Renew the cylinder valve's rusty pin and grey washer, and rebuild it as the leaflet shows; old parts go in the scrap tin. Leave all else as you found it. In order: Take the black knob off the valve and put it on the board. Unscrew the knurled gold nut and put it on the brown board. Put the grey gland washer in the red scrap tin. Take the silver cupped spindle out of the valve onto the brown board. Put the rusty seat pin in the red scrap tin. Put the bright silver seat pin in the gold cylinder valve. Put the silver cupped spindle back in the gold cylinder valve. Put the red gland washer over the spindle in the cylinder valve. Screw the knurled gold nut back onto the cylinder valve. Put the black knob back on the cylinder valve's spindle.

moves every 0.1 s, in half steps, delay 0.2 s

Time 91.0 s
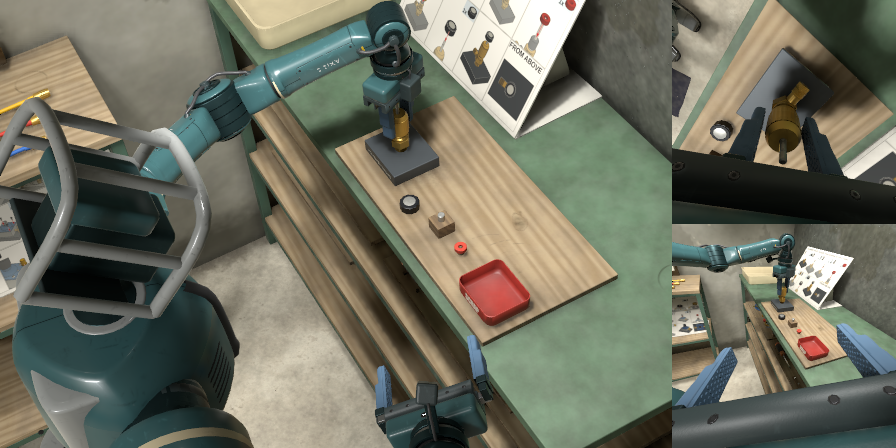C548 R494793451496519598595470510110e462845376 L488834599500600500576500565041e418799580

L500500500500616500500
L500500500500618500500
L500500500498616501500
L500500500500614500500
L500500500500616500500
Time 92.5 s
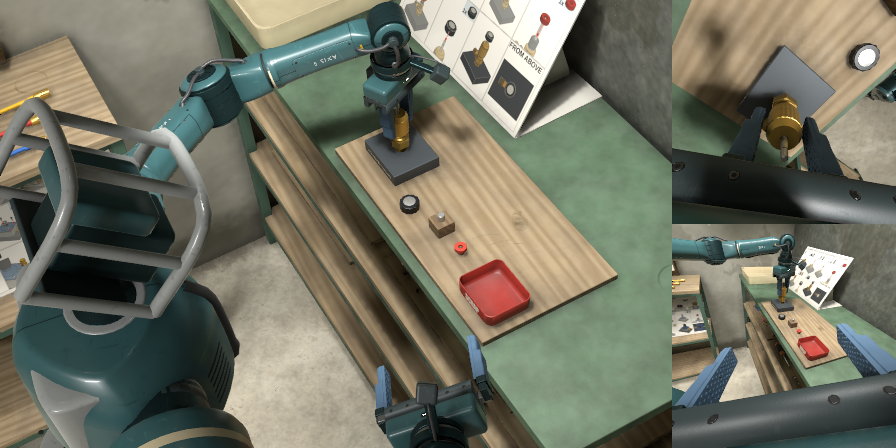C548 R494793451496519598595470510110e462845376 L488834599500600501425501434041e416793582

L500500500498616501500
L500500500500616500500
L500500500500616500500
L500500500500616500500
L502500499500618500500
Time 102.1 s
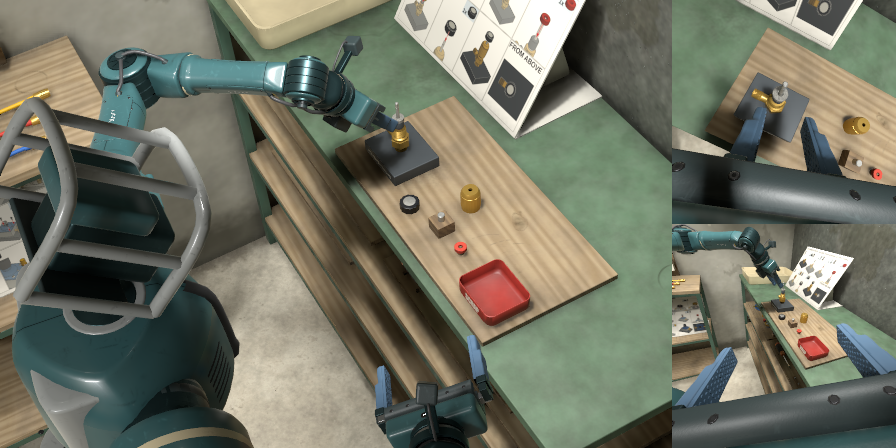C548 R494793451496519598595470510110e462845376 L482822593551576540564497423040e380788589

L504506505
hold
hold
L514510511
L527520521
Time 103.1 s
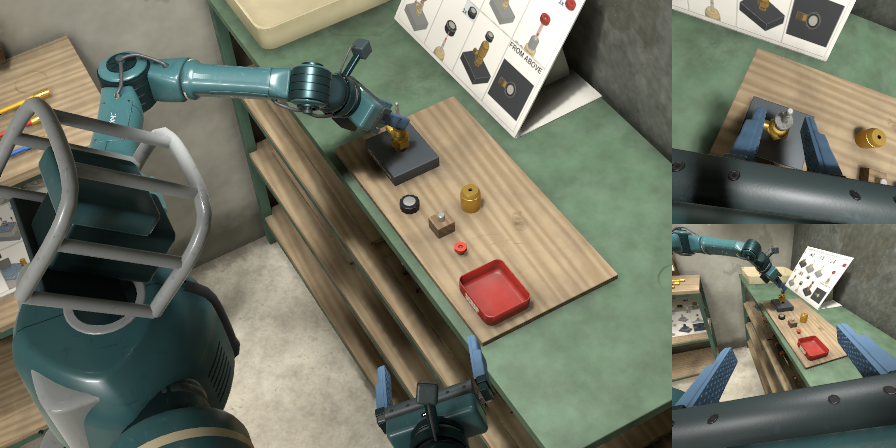C548 R494793451496519598595470510110e462845376 L489828600557572540557500418040e384790589

hold
hold
L500500500
hold
L500500500500500500492
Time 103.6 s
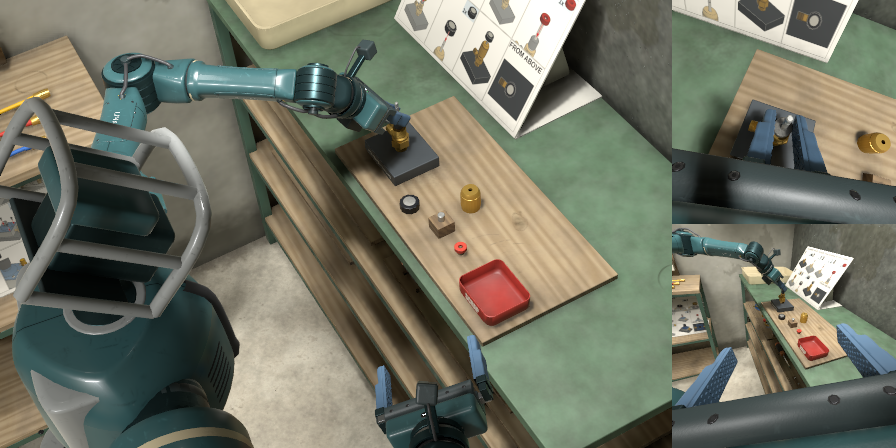C548 R494793451496519598595470510110e462845376 L490829601557572540557500418019e384790589

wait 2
L500484500
L500464500
L500442500
L504434494
L516448462500502500500
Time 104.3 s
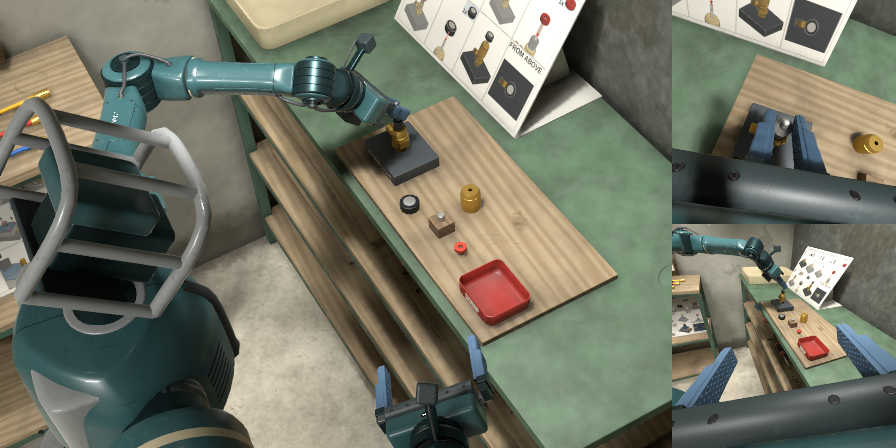C548 R494793451496519598595470510110e462845376 L490823601557572540557500418019e384789589

L530476424502506499500
L539492400501508497500e556498497
L542494392501508497500
L541492390501510497500
L541492390499510498500
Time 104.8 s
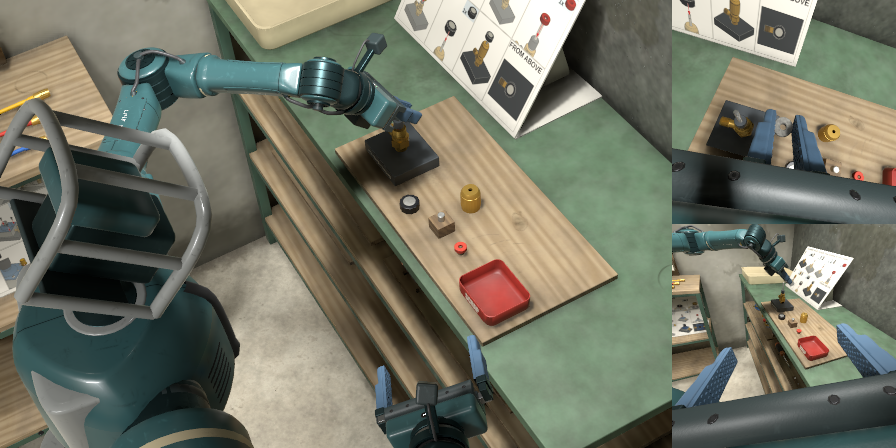C548 R494793451496519598595470510110e463846376 L497815582560570538553500415019e395788589

L541492390499510498500
L543492389501510497500
L541492390501510497500
L539496391502510499500
L540506393501510497500
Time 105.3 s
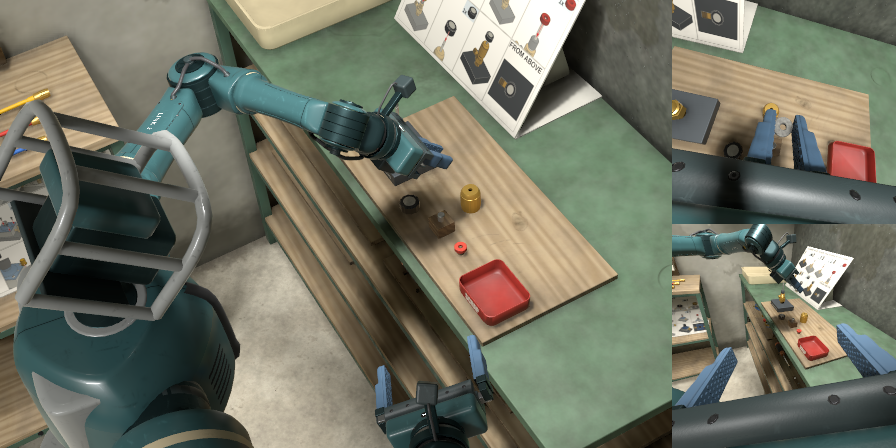C548 R494793451496520598595470510110e463846376 L508813553565569532545500411019e416790583

L539524395501510497500e574506454
L534552409499510498500
L528576424499510498500
L522594440501510497500
L516594452501510497500
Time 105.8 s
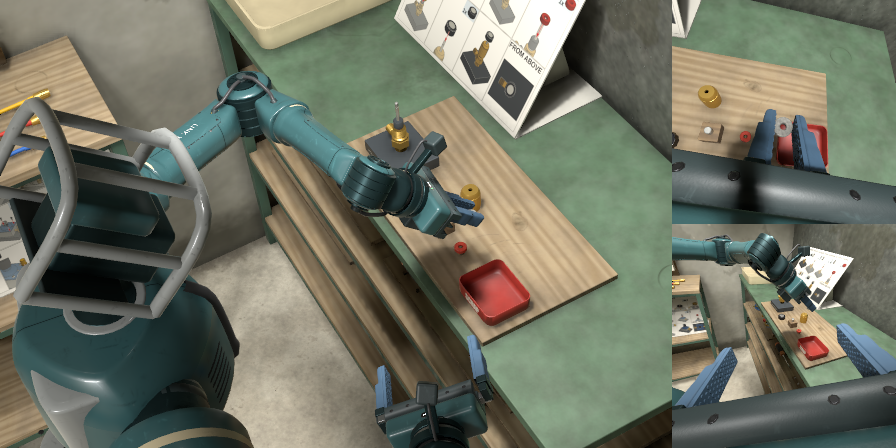C548 R494793451496519598595470510110e462845376 L517822528568568527538500407019e434794572

L512582462499508498500
L508560474499506498500
L503530488
L500512496
hold
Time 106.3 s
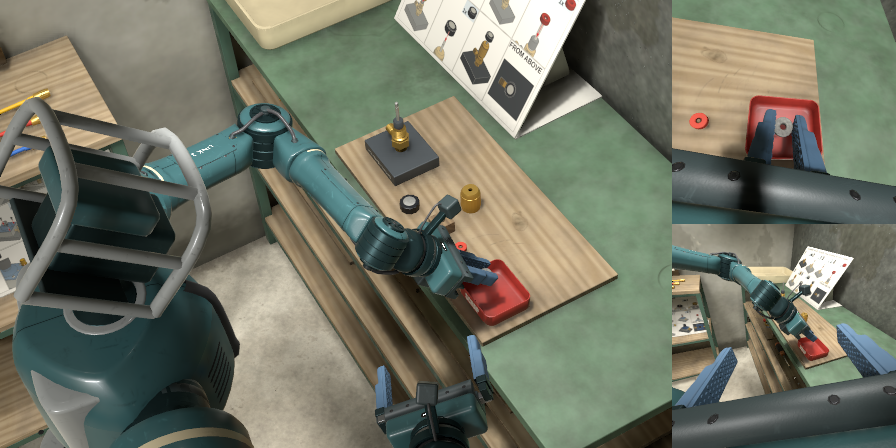C548 R494793451496519598595470510110e462845376 L520840520571567524532500405019e436804567

hold
L513510510
L522524516
L522538514
L510540507
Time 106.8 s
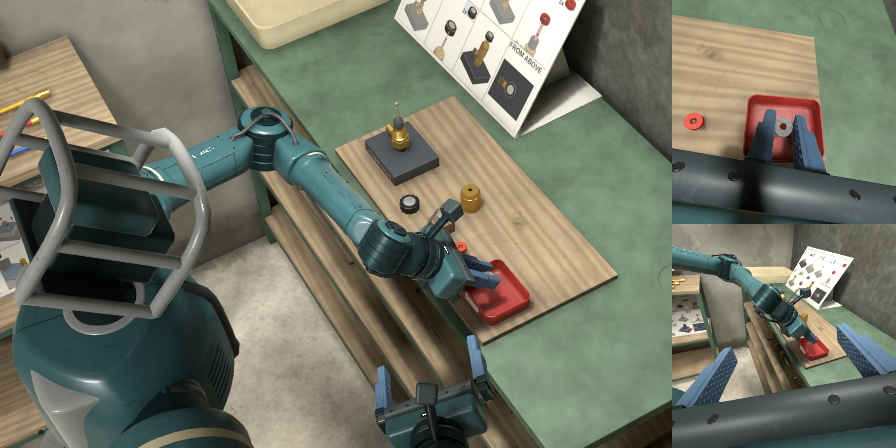C548 R494793451496519598595470510110e462845376 L523843521571567524532500405019e436805566

L503534501
L500524500500500500515e501504497
L500512500500500500508
L500502500
hold
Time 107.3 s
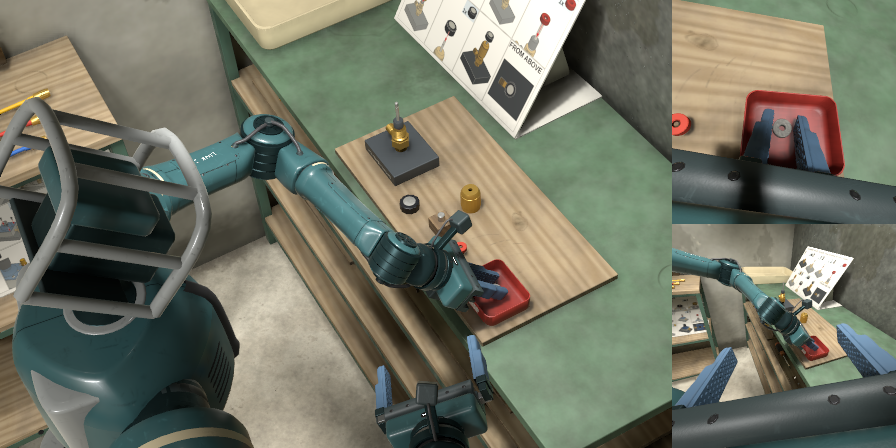C548 R494793451496519598595470510110e462845376 L524850522571567524532500405031e436807565

hold
hold
L500480500
L499458503500500500510
L489440520500498500500
L477440541501496502500
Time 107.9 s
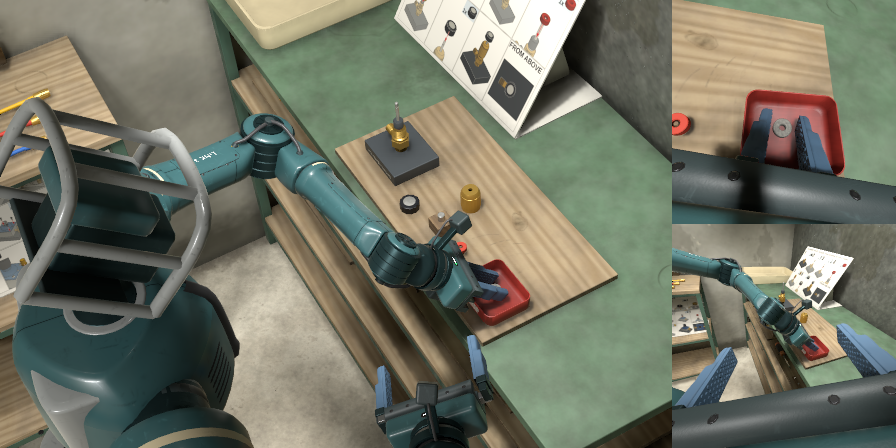C548 R494793451496519598595470510110e462845376 L524848522571567523532499405027e436806566

L461452565501492502500
L451466583499490503500
L444476592499490503500e426476555
L444478592499490503500e423472549
L444478590499490503500
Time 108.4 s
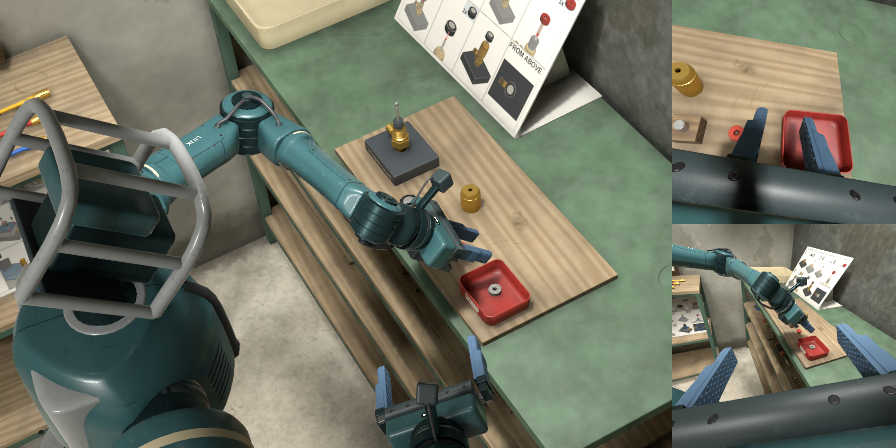C548 R494793451496519598595470510110e462845376 L515835537568568527537500407037e424799577

L445478590499490503500
L444478592499490503500
L444478592499490503500
L445476590499490503500
L445478590499490503500
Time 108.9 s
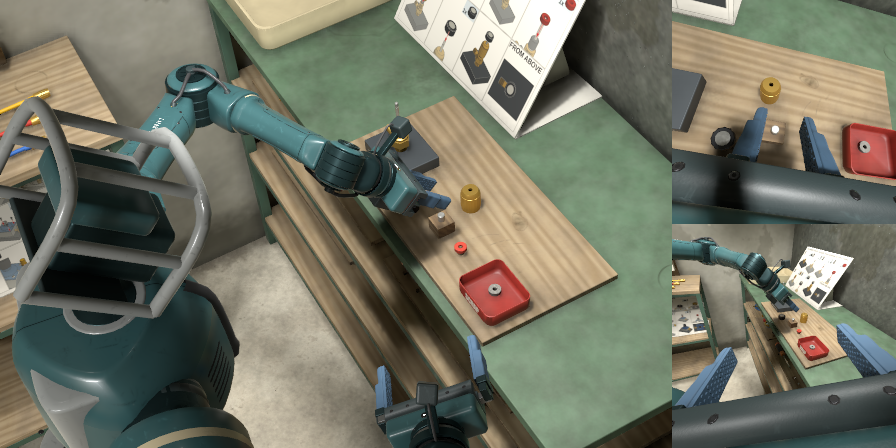C548 R494793451496519598595470510110e462845376 L500830560565569532545499411037e402793587

L445476590501490502500
L444478592501490502500
L447480589499490503500
L456488583499490503500
L480504563499492503500
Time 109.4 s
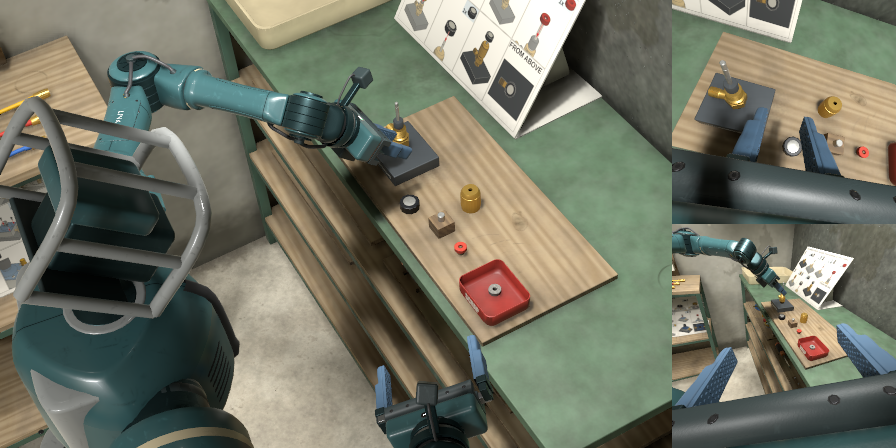C548 R494793451496519598595470510110e462845376 L486824584560570537553500415037e381788589

L501518543499494503500
L511516519
hold
hold
hold
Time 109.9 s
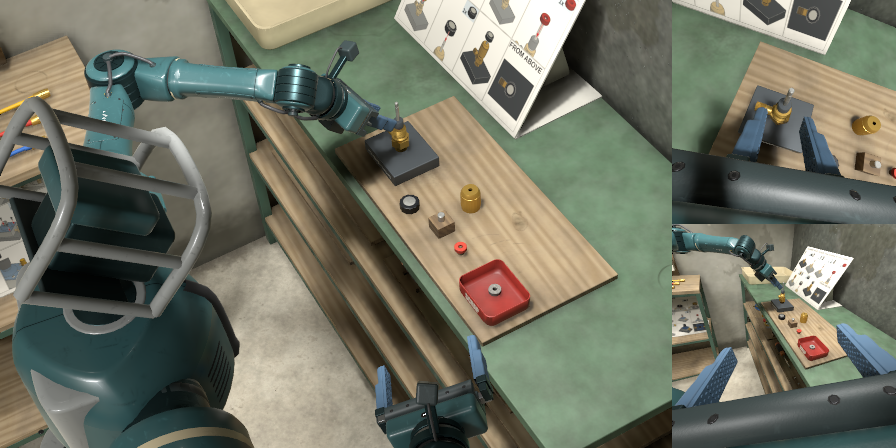C548 R494793451496519598595470510110e462845376 L483825596557572539557500418037e378788589

hold
hold
L512512508
L525522517
L531526521e525506502
L528522518e522504501
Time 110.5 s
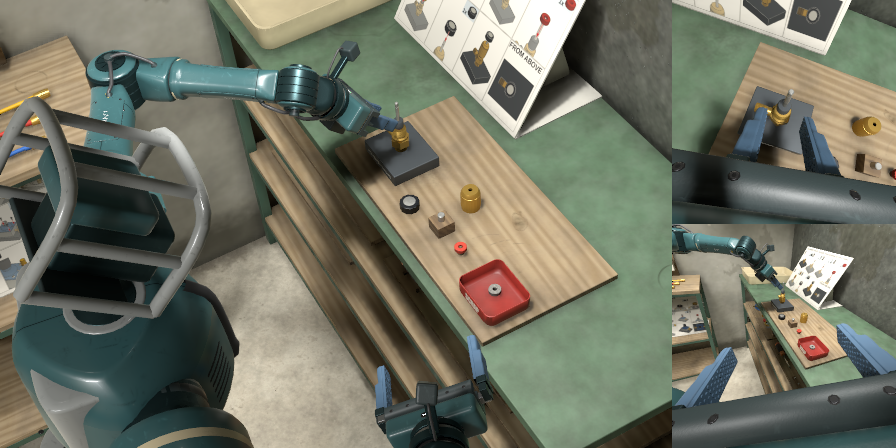C548 R494793451496519598595470510110e462845376 L485827597557572540557500418037e381789589

L518514512e513502501
L510508507500500500474
L503504503
hold
hold
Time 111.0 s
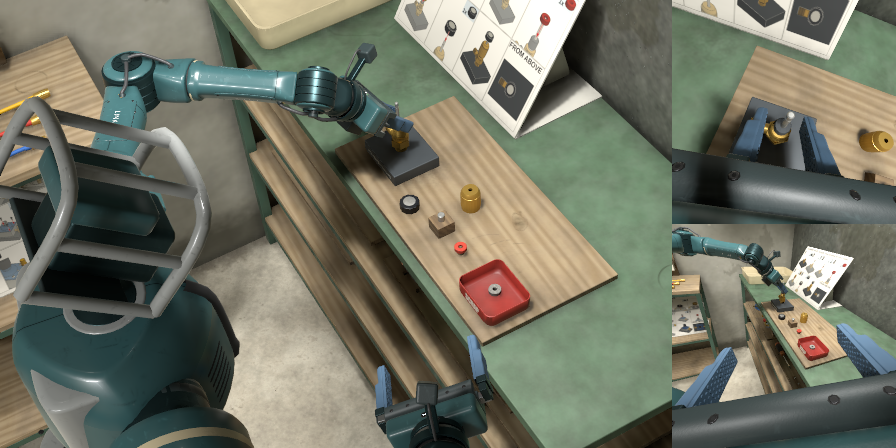C548 R494793451496519598595470510110e462845376 L490831601557572540557500418029e384789589

L500500500
hold
hold
L500500500500500500490
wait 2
L500480500
L505464496
L523472468500502500500
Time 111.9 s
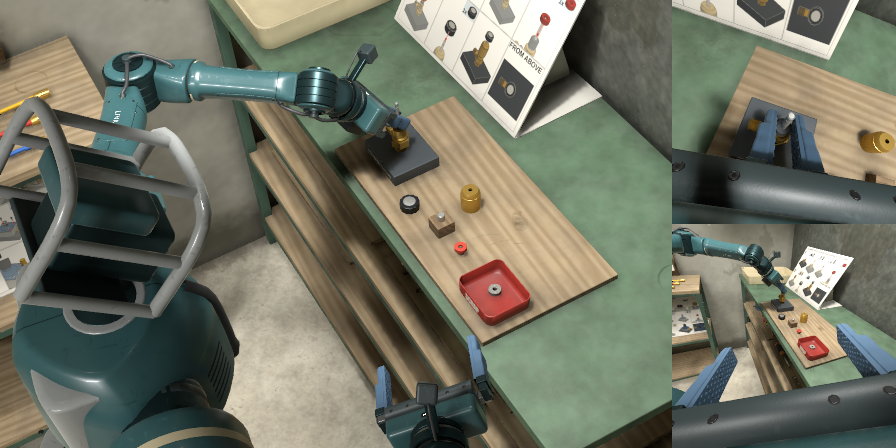C548 R494793451496519598595470510110e462845376 L490831600557572540557500418017e384789589

L544500437500506500500
L555530421502508499500
L552554425500510500500e556522493
L542576438500512500500e544526491
L532582453499510498500e535526491
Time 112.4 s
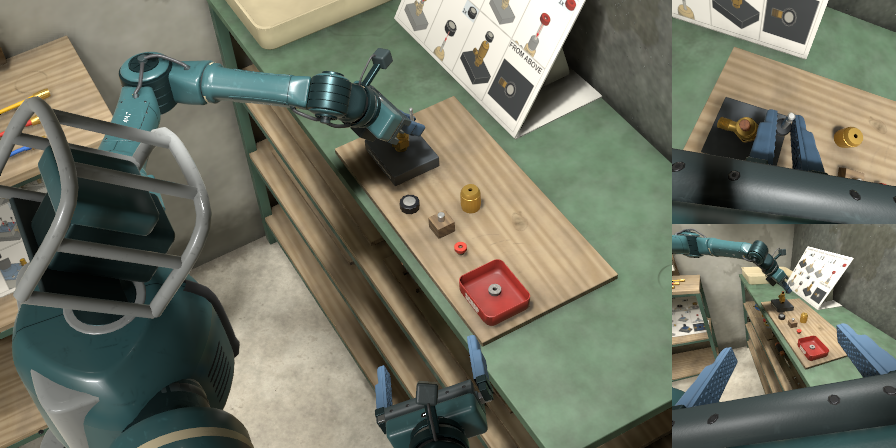C548 R494793451496519598595470510110e462845376 L499830588559572538554500416017e396792588

L519574470499508498500
L512556482
L505544491
L501534497
L499520498
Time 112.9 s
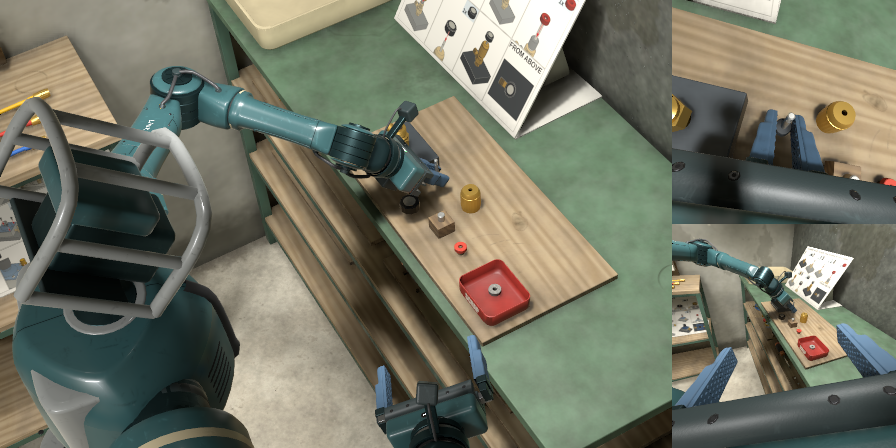C548 R494793451496519598595470510110e462845376 L505848579562571533548500412017e402798586

hold
hold
L500504500499500503515
L500504500499500503512
hold
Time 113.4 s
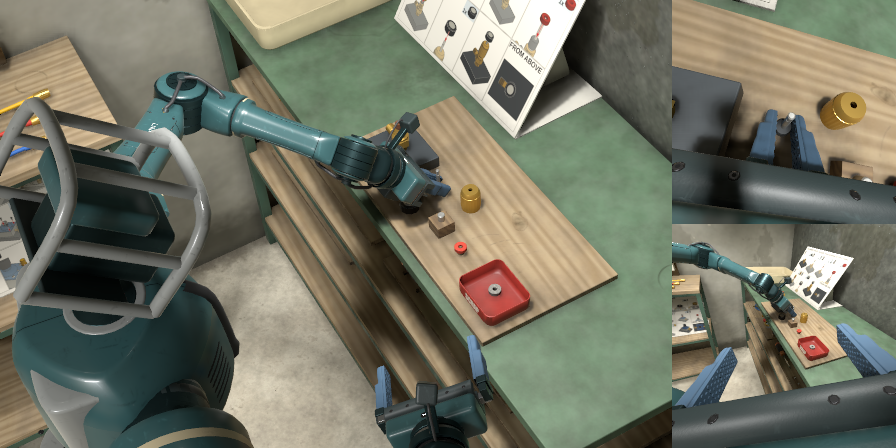C548 R494793451496519598595470510110e462845376 L505851579562571533548500412017e402799586

hold
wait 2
L483486492
L466470487500500500505
L449448498499498498500
L439434520500496500500
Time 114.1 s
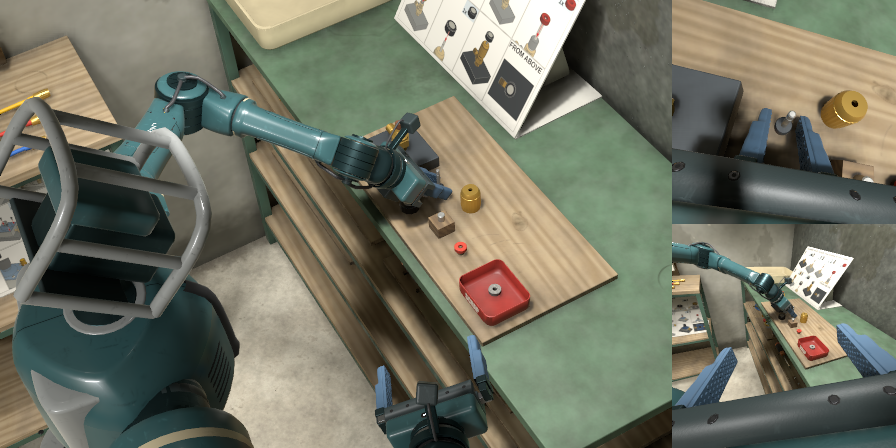C548 R494793451496519598595470510110e462845376 L503850578561572533548500412029e400798587

L438426543500492500497
L439422555500490500500
L442424561500490500500
L445432559500492500500
L472464550500492500500
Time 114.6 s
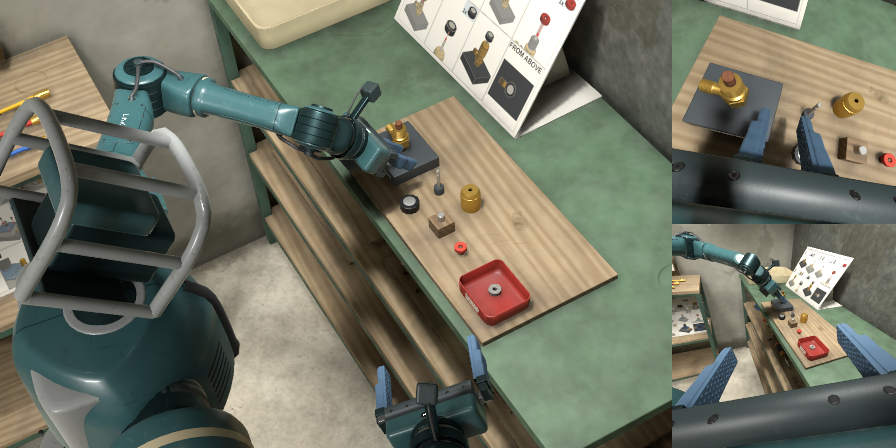C548 R494793451496519598595470510110e462845376 L487832586559572537553500415030e382790589

L495496539501492502500
L508510523
hold
hold
hold
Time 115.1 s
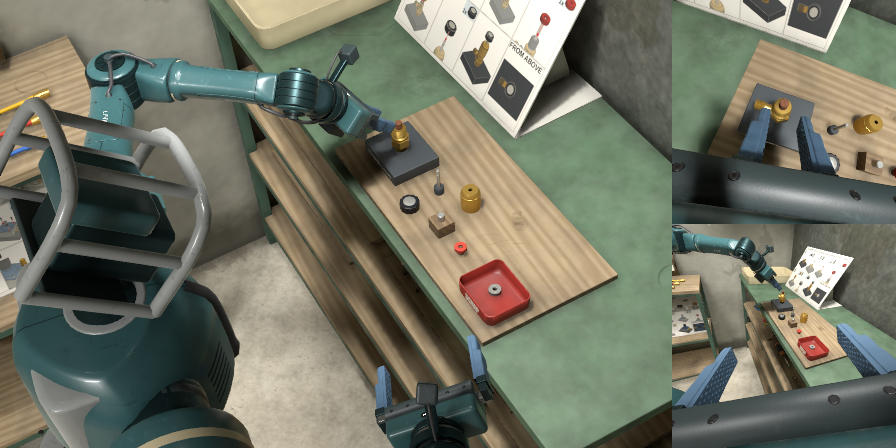C548 R494793451496519598595470510110e462845376 L483827596557572540557500418030e378788589

L513510510
L525520517
L530526519
L528522518
L519514513
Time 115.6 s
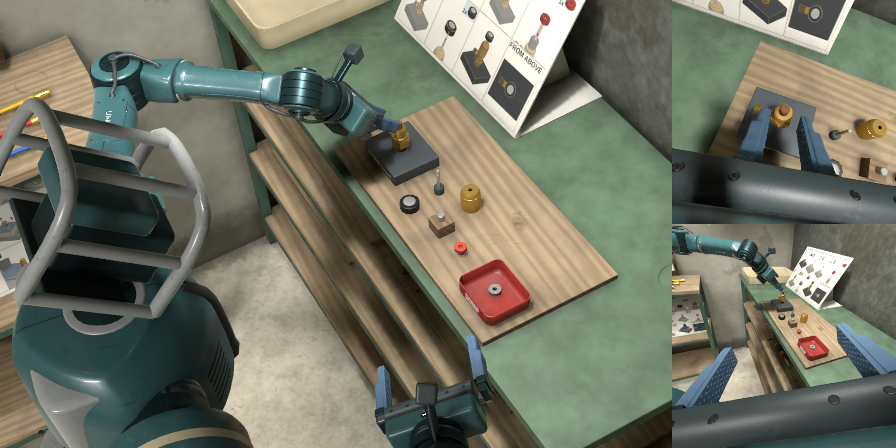C548 R494793451496519598595470510110e462845376 L486829598557572540557500418030e382789589

L510506507499500498477
L503504503
hold
L500502500
hold
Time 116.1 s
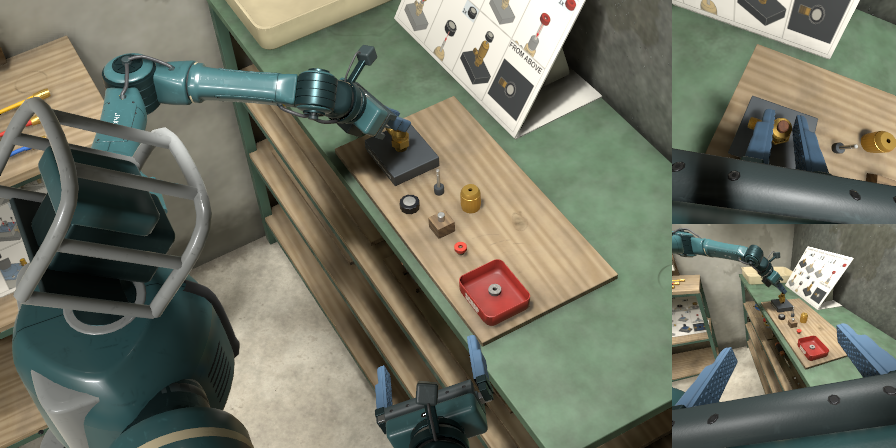C548 R494793451496519598595470510110e462845376 L490832600557572540557500418013e384791589

hold
hold
L500492500500500500490
L500480500
L500464500
L502458495e501484502
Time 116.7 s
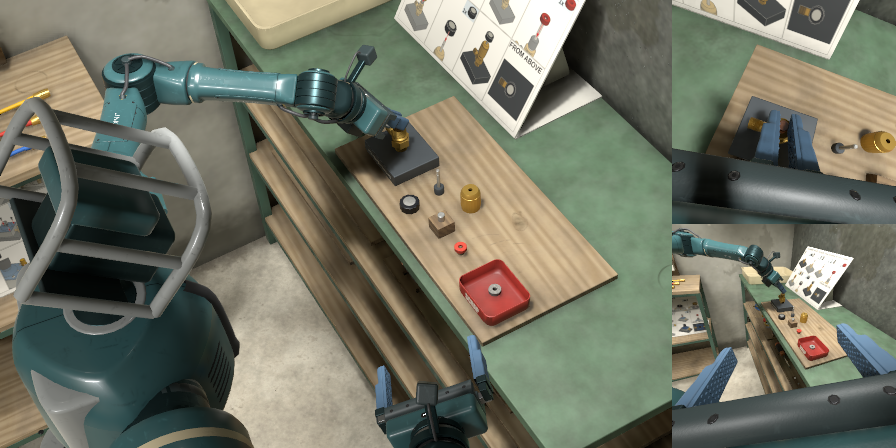C548 R494793451496519598595470510110e462845376 L490830600557572540557499418010e384790589

L513474466502504499500
L527494433502506499500
L537506410502508499500
L538506402501508497500
L539506400499510498500
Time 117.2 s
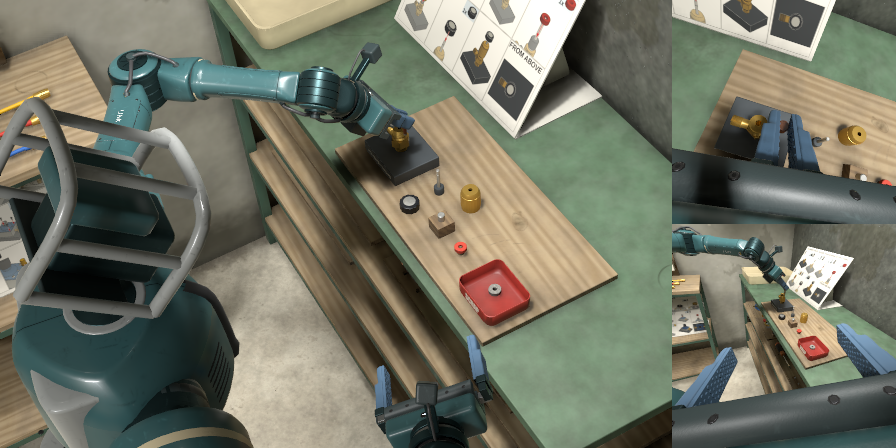C548 R494793451496519598595470510110e462845376 L494825589559571538554500416010e390790589

L539508400499510498500
L539508400501510497500e570510485
L538510398501510497500e571508482
L538508402501510497500
L538512402500510500500
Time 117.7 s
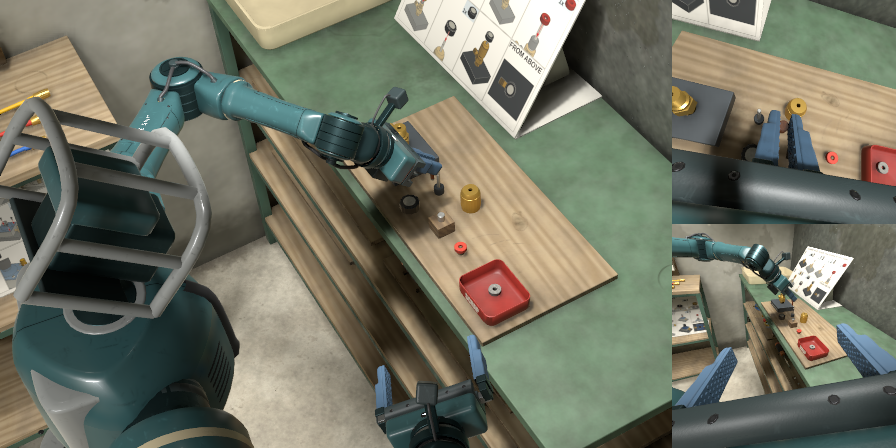C548 R494793451496519598595470510110e462845376 L504827563564569534547500412010e407793586

L538514402501510497500
L539516400501510497500
L537518401501510497500e571514458
L538516402501510497500e572510451
L538514407501508497500
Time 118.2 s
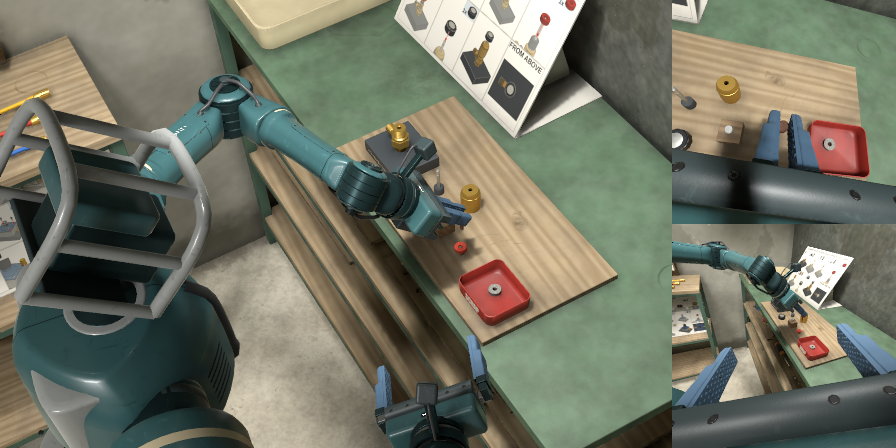C548 R494793451496520598595470510110e462845376 L514831537567568528539500408010e426797576

L534516409499508498500
L526512425499508498500
L520508447
L512504473500504500500
L504502489500502500500
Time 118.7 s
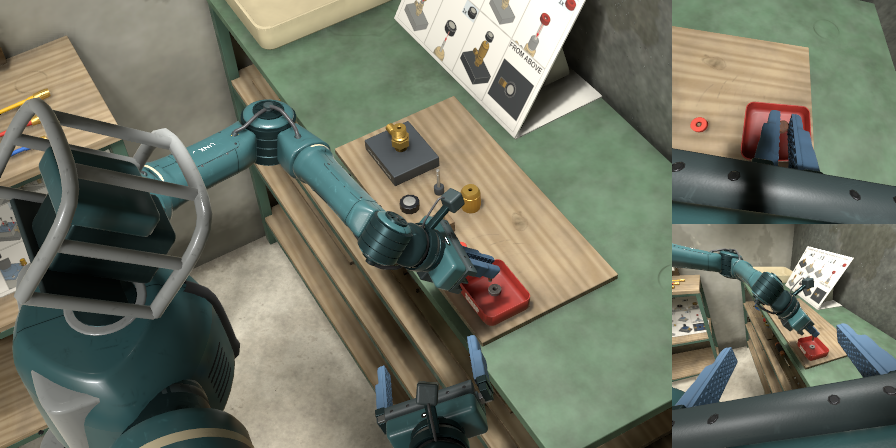C548 R494793451496519598595470510110e462845376 L522834517570567524533500406010e440801564

hold
hold
L511512504
L521526508
L518540507
L510542502
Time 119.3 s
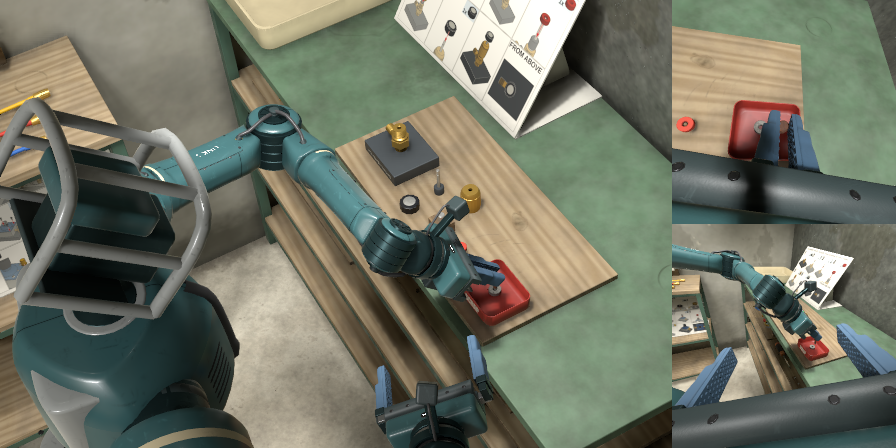C548 R494793451496519598595470510110e462845376 L524836516570567524532500405010e441802563

L502534499
L500524500500500500515
L500512500500500500508
hold
hold
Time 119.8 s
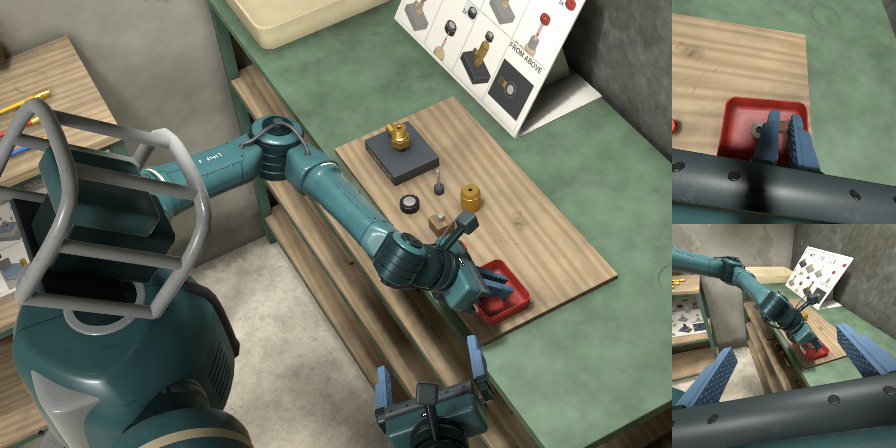C548 R494793451496519598595470510110e462845376 L526845517570567524532500405020e441806562

hold
hold
L495480504500500500512e499484507
L489464514e494474516
L467464539501498502500
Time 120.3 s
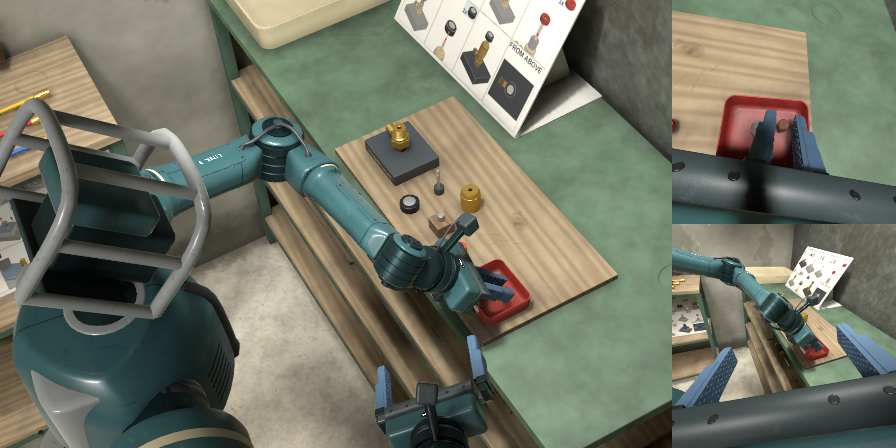C548 R494793451496519598595470510110e462845376 L526845516570567524532500405019e441805562

L442482563499496503500
L430488579499496503500
L425490583498496505500
L426492581498496505500
L427492578500494504500e410480553
